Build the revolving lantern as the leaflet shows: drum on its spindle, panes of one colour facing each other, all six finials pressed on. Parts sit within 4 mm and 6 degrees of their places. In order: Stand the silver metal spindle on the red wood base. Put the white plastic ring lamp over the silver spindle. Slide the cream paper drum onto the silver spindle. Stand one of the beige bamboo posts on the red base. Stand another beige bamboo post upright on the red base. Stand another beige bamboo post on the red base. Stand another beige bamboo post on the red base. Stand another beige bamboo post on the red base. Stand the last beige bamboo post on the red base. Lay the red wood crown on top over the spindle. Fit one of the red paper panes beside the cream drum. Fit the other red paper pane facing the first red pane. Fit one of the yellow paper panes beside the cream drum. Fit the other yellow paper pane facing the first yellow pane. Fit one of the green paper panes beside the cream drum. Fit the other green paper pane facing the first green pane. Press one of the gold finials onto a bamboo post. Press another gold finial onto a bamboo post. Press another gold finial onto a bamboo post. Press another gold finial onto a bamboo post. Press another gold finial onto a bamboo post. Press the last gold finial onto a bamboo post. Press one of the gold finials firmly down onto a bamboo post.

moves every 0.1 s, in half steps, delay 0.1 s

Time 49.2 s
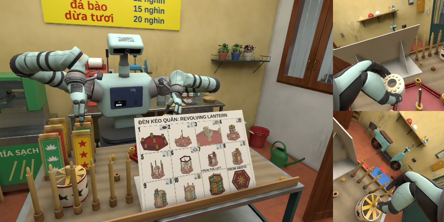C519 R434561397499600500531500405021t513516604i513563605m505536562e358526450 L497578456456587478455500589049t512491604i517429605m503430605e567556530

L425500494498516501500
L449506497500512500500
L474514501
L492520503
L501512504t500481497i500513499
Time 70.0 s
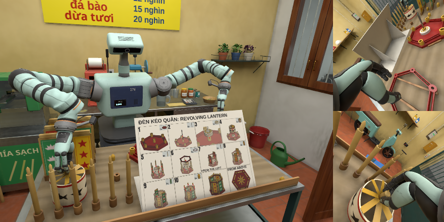C519 R424595383500600500505500400009t512529604i518551605m503550604e358539444 L571582490500600500521500598040t513487604i518434605m504434605e560534583

R497440502
R497430502
R500426503
R501426504
R504428509500498500500
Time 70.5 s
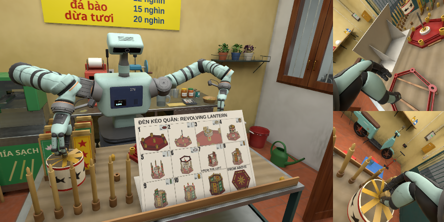C519 R424578383500600500505500400009t512529604i518550605m503550604e359532447 L571581490500600500521500598040t513487604i518434605m504434605e560534583

R512430516500494500500
R521432522500492500500
R529434526500490500500
R534444530498488501500
R539458534500486500500
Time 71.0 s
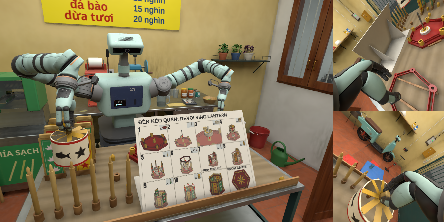C519 R430560388500600500512500401009t512529604i518550605m503550604e362525449 L571581490500600500521500598040t513487604i518434605m504434605e560534583

R547474538500484500500
R553486541500484500500
R554492542500484500500
R553494543500484500500t503511496i499490496
R552496546502484499500
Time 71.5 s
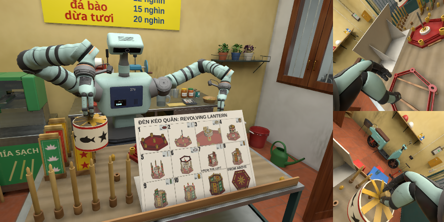C519 R446555401499600499528500404009t513529604i518550605m503550604e369522448 L571582490500600500521500598040t513487604i518434605m504434605e560534583

R552498549502484499500
R548500554499484498500
R547500560499484498500t502507498i499493497m500499500
R543498558502486499500t502509497i499492497
R542498556502486499500t502508497
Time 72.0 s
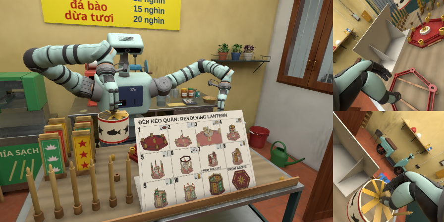C519 R459555414500600499541499409009t513529604i518550605m503550604e376520448 L571582490500600500521500598040t513487604i518434605m504434605e560534583

R542498556500486500500t502507498i499493498
R542498556500486500500t502508498i499492498
R540498557502486499500i499493498
R540496557502486499500t502509497i500492497
R542496559500486500500t502511497i500491497
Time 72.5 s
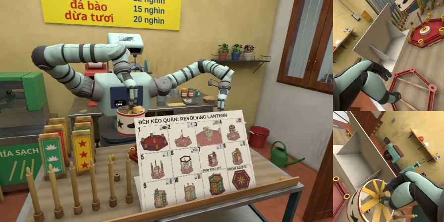C519 R471555430500600499553500415009t513528604i517550605m503550604e384517448 L571582490500600500521500598040t513487604i518434605m504434605e560534583

R544496562500486500500
R543496560502486499500t502512496i499490496m500498499
R539496558502488499500t502511496
R535498556500488500500
R531504551499488498500
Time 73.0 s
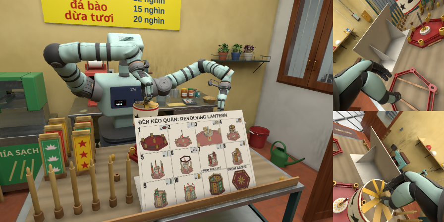C519 R483555447499600500563500422009t513529604i518550605m503550604e395515451 L571582490500600500521500598040t513487604i518434605m504434605e560534583

R522520541500490497500t501509497i499492497m500499500
R512536528502494499500t502511497i499491497
R505554514500496500500t501509497
R498566504t501507498i500493498m501500500
R496562501
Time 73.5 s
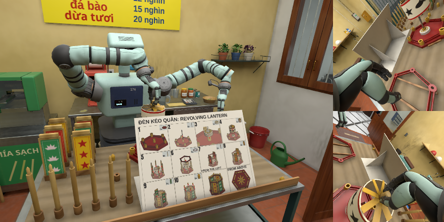C519 R488566455500600499568500427009t513529604i517550605m503550605e400519448 L571582490500600500521500598040t513487604i518434605m504434605e560534583

R497548502
R497536502
R496524501
R496510501
R496502501
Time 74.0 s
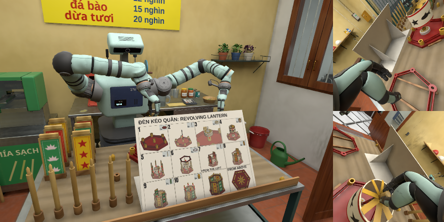C519 R488577455500600499568500427009t513529604i518550605m504551605e401523446 L571582490500600500521500598040t513487604i518434605m504434605e560534583

hold
hold
hold
R500496503
R500498503500500497500
R500498503
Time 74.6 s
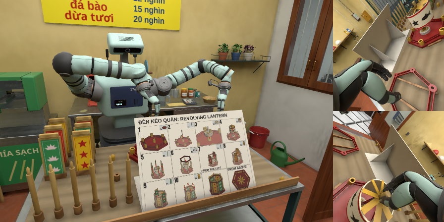C519 R488578455500600499568499427009t513529604i518550605m504551605e401524446 L571582490500600500521500598040t513487604i518434605m504434605e560534583

R501498502499500496500
hold
R500498503
R500500503499500498500
R498502501
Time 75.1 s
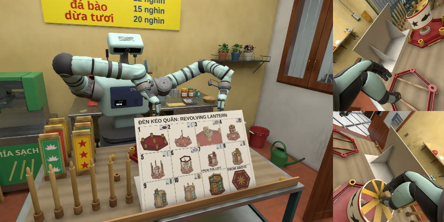C519 R489578455503600499568498427009t513529604i518550605m504551605e402524446 L571582490500600500521500598040t513487604i518434605m504434605e560534583

R498504501
R498504501
R497504502
R497504502
R497502502
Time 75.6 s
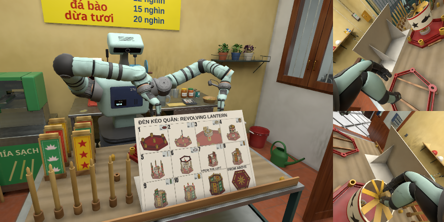C519 R489580455503600499568497427009t513529604i518550605m504551605e402525445 L571582490500600500521500598040t513487604i518434605m504434605e560534583

R498502501
R498504501
R497504500
R497504500
R497504500
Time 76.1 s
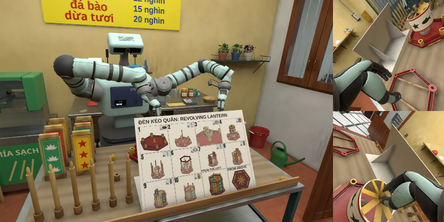C519 R489582455503600499568497427009t513529604i518550605m504551605e403526445 L571582490500600500521500598040t513487604i518434605m504434605e560534583

R496504501
R497504502
R497504502
R496502501t502507498i499492497m500498499
R496502501
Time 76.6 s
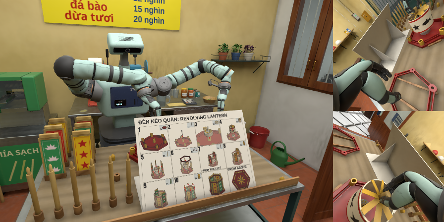C519 R489584455503600499568497427009t513529604i518550605m504551605e403527444 L571582490500600500521500598040t513487604i518434605m504434605e560534583

R497502502
R497504502
R498504501
R498504501
R496496501t502509497
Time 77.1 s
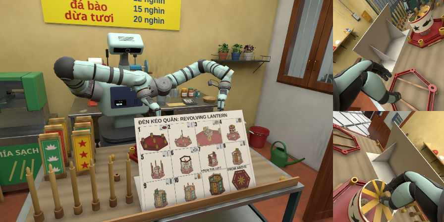C519 R489585455503600499568497427009t513528604i517550605m504550604e403528444 L571581490500600500521500598040t513487604i518434605m504434605e560534583

Ri500492497
Rt502510497
hold
hold
hold
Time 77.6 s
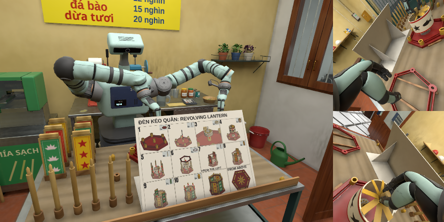C519 R489585455503600499568497427009t514528604i518549605m504550604e403527444 L571582490500600500521500598040t513487604i518434605m504434605e560534583

Rt501506498i499495498m500499500
Rt500501500i500499500m500499500
Rt500499500i500501500m500501500
Rt500499500i500501500m500502500
Rt500498500i500502500m500503500
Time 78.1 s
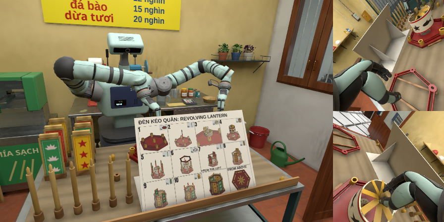C519 R489585455503600499568497427012t513526604i518551605m504552605e403527444 L571582490500600500521500598040t513487604i518434605m504434605e560534583

Rt500498500i500503500m500503500
Rt500493500i500508500m500507500
Rt500493500i500508500m500507500
hold
hold
